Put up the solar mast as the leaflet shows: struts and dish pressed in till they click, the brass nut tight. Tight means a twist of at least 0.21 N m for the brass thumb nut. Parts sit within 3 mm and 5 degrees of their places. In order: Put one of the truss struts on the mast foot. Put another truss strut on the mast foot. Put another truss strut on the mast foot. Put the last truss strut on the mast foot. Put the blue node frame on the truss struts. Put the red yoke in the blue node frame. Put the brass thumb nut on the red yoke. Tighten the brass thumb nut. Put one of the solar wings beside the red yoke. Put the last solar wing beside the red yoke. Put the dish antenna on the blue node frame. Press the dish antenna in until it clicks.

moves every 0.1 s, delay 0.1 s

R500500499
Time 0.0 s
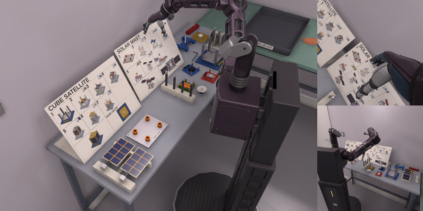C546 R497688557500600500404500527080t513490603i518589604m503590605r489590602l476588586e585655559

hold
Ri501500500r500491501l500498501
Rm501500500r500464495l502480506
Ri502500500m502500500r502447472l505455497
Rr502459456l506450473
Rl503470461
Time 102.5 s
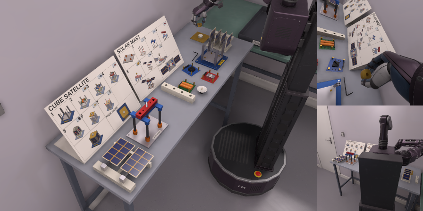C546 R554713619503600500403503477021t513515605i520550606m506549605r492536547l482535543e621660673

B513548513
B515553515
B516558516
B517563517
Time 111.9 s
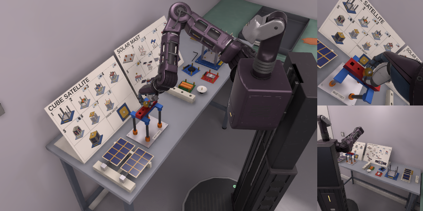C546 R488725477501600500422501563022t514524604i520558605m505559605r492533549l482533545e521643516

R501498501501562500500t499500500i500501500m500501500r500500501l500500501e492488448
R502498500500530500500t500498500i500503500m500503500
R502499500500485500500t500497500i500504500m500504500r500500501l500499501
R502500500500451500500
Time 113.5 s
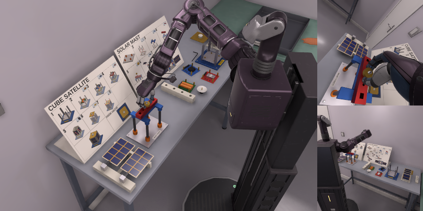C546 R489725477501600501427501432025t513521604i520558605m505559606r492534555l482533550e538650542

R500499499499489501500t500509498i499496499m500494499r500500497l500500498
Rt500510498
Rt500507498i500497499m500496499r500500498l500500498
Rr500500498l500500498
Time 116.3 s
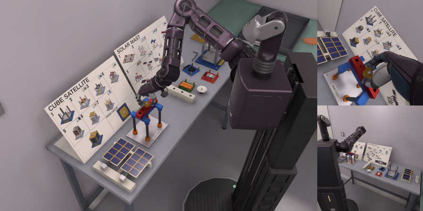C546 R489725477502600500400502509032t513517604i520562605m505562605r492534553l482534548e529646530

R500499500500446501500t500504500i500496500m500495500l501499502
R499499499499454501500
R500499499499461501500t500504500i500496500m500501500
R500499499499470501500t500503500i500501500e503499502
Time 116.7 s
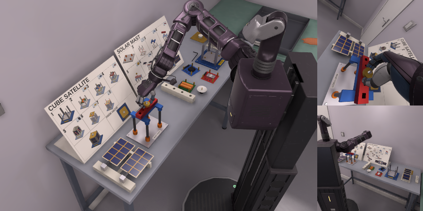C546 R489725477501600502419501441026t513520604i520559605m505560606r492534555l482533550e538654543

R500499499499494500500t500503500m500502500e502511505
R500500499500517500500i500498500m500496500e502521508
R500500499500533500500t500507498i499495499m500493498r500500498l500501498e501526508
R500499499500543501500t501510497i499493499m500492498l501500498
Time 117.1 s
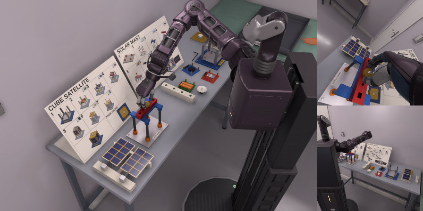C546 R489725477501600501429501430025t513522604i520559605m505561606r492534556l482533550e539656545

R500499499500553501500i499495499r500500497l501500498
R500499499500560501500t501510498i499494499l500500498e471500475
R500499499500563500500m499493498r500500498l500500498e463484461
R500499499500563500500r500500498l500500498e461465445
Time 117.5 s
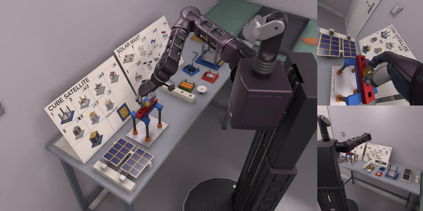C546 R489725477501600500401501487022t513524604i520557605m506559605r492534553l483533547e534662541

R500499499501562500500r500500498e465450432
R500499500501563500500r500500498l500501498e473448425
R501499501501563500500t500509497i499496499m500494498l500500499e482459428
R502499501501563500500t500504499i500498499m500498499e489470433
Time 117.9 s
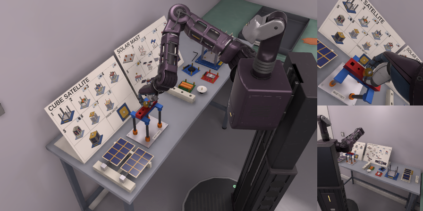C546 R488726477501600499423501563021t513523604i520557605m505559605r492534550l482533545e520646518

R502499501501561500500t500499500i500501500m500501500r500500501l500500501e494478440
R502498500501530500500t500498500i500503500m500503500l500500501
R502498499500486501500t500497500i500505500m500505500e506486492
R502499500500452500500
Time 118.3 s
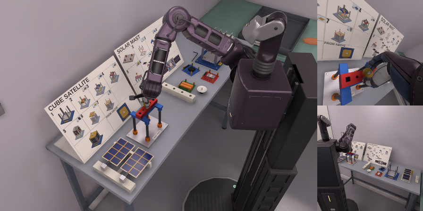C546 R488725477501600500483500599026t513521604i520558605m505560605r492533550l482533545e518637497

R502500500500439500500i500502500m500501500e514492533
R502500499500436499500m500499500e514507554
R502500498499436500500e518524574
R501500498499437500500t499499500r500500502l500500501e523540584
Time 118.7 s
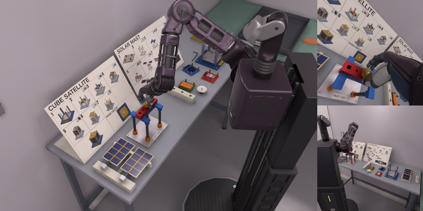C546 R488725477501600501424500565031t513518604i520562605m505563605r492533551l482533546e522634507

R501500499499437501500l501499502e532549583
R501499499500438501500l501499502e536550571
R501499500500439501500t500501500i500499500m500499500r500500503l500500503e535538552
R500499500499445501500t500505500i500496500m500495500
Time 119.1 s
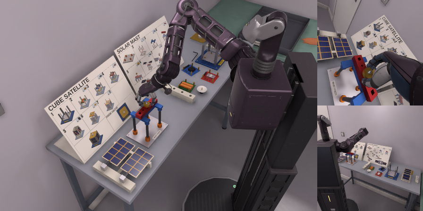C546 R489726477501600501401502489031t513518604i520562605m505562605r492533553l482532547e532649536

R500499499499455501500i500496500
R499499499499463501500t500504500i500496500m501500500
R499499499499468501500t500499500i499500500m500499500e502499501
R499498499499478501500t500504499i499499500m500497499
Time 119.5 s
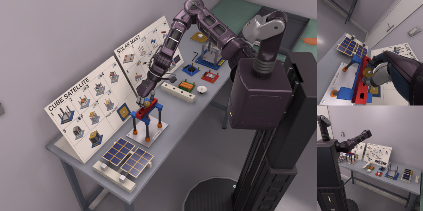C546 R489726477501600501427501432025t513521605i520559605m505560606r492533555l482533550e538651542

Rt500510497i499496499m500494498r500501498l500500498
Rt501513497i500495499m500494498r500500497l501500498
Rt500511497i500495499
Rt500507498i500496499m500496499r500500498l501501498
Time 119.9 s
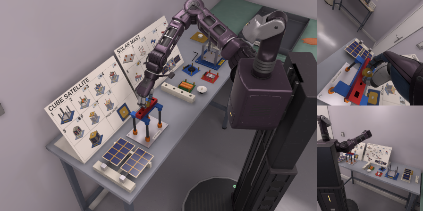C546 R488725477500600500441500419023t513522604i520558605m506558605r492534553l482533548e539653543

R501500499500505500500r500500498
R502500499500517500500r500500498l500500498e502500501
R502500498501528499500r500500498l500500498
R501499498500534500500
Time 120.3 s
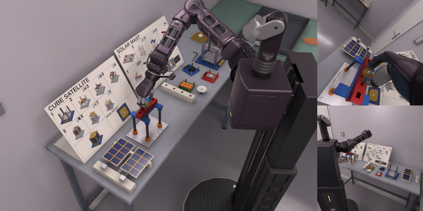C546 R488725477500600500431500428023t512522604i520558605m506559605r492534551l482533546e539652543

R501499499500543500500t502509498m499495498r500501498l500501498
R500499499500553501500t503511498i499496499m499494498
R500499498500560501500i499495499e471503475
R500499498500563501500i499494499r499501499l500501499e464489461
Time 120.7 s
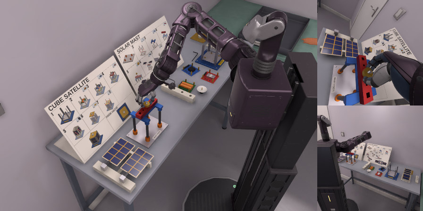C546 R488725477501600500402501478022t512523604i520558605m505558605r492534548l482534544e536656542

R500500498500563500500e462471443
R500500498501563499500e466459431
R501499499502564499500e474455423
R501499500502564499500t503509498i499496499m500496499r500501499e483460422
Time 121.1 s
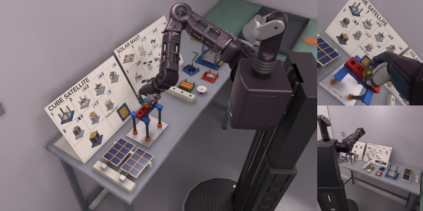C546 R488726477501600499417501556022t512522604i520557605m505558605r491535548l482535543e523648524

R501499500502564500500t501504499i500498499m500498499e490470429
R501499500501560500500t500499500i500501500m500501500r500499500
R501499500501526500500t500497500i500503500m500503500r500499501
R501499500500482500500t500497500i500503500m500504500
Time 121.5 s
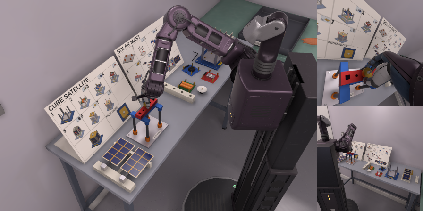C546 R488725477500600500482500598025t511521604i520559605m505559605r491535547l482535543e518637499

R501499500500449500500m500502500e512487517
R502499499500439500500
R503500498500438499500e516503547
R502500498500437500500t500499500l500500501e518525570
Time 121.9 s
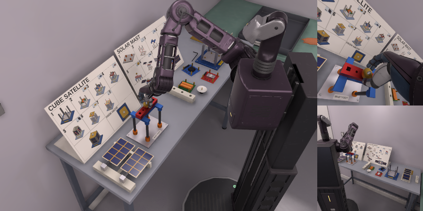C546 R488725477500600500429500570030t512519604i520561605m505561605r491535548l482535543e521634504

R501500499500438500500r500499502l500499503e524542583
R501499500500438501500t501499500r500498503l500499502e532549580
R501500501500438501500t501499500e537548568
R501500500500438500500t501503500i500497500m501497500r500500506l501498505
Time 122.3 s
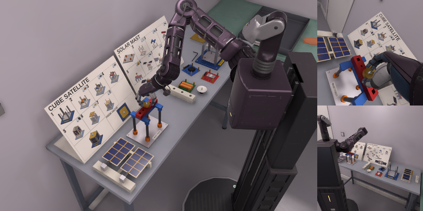C546 R489725477501600501401501487031t512518604i520561605m505561605r491533550l482534545e532650537

R500500500499446500500t500504500i500496500m501496500
R500499499499457500500t500504500m500501500
R500499498499464500500t500504500i499501500e505490500
R500498499499471501500t500504500m500501500e503500502
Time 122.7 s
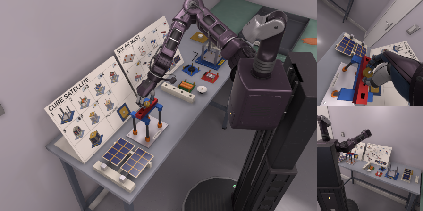C546 R489726477501600501424502435026t513521604i520559605m505561605r491534556l482532550e538651542

R500499500499491501500t500499500i499500500e503508505
R500500500500513500500t500504499i500497500m500498500r500500499e504517510
R500500499500528500500t500508498i500494499m500495499r500500498l500500498e502523509
R500500498500536500500t501510498i500494499r500500497e499527508
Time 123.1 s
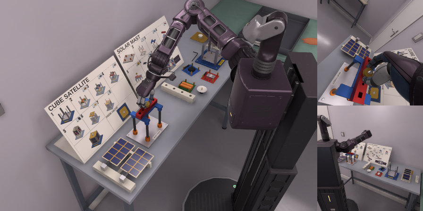C546 R489726477501600501428501431024t513523604i520559605m505561605r491534555l482532550e539652543

R500499499500547501500t501507498i500496499l501500498
R500499499500556501500t502507498r500500498l501501498e478508484
R499499498500562501500t501508498i499496499m500495499r500500498e466492467
R500499498500563500500t501509498i499495499r500500498l500500498e461473450
